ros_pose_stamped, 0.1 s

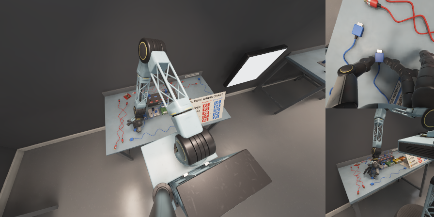R 477 261 875, -7 33 -94, 98 21 0, 22, tips 0 -25 176, 30 110 168, 0 20 178, -30 110 169. Camera 4 176 1890, 49 -21 -85, -40 -92 0
pose: {position: {x: 0.4769, y: 0.2606, z: 0.8749}, orientation: {x: -0.620, y: -0.766, z: -0.107, w: 0.131}}
gripper: {position: 0.0217}
thumb: {thumb_x: 0.0000, thumb_y: -0.0246, thumb_z: 0.1757}
index: {index_x: 0.0303, index_y: 0.1099, index_z: 0.1681}
middle: {middle_x: 0.0000, middle_y: 0.0204, middle_z: 0.1779}
ring: {ring_x: -0.0303, ring_y: 0.1097, ring_z: 0.1687}

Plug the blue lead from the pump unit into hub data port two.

pose: {position: {x: 0.4770, y: 0.2608, z: 0.8807}, orientation: {x: -0.619, y: -0.767, z: -0.107, w: 0.132}}
gripper: {position: 0.0062}
thumb: {thumb_x: 0.0000, thumb_y: -0.0211, thumb_z: 0.1747}
index: {index_x: 0.0303, index_y: 0.1094, index_z: 0.1683}
middle: {middle_x: 0.0000, middle_y: 0.0158, middle_z: 0.1766}
ring: {ring_x: -0.0303, ring_y: 0.1093, ring_z: 0.1682}
